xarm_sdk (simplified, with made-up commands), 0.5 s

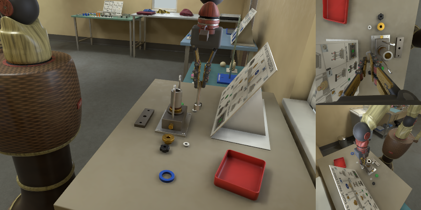R 668 -160 980, -1 1 -100, -96 28 1, 9. Base. Camera 495 -913 1263, 4 89 -44, 100 -3 3
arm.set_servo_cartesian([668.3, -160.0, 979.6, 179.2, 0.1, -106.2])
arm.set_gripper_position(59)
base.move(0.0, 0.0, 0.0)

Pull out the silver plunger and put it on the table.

arm.set_servo_cartesian([679.6, -163.2, 918.4, 179.8, 0.0, -106.2])
arm.set_gripper_position(3)
base.move(0.1, -0.1, 0.0)
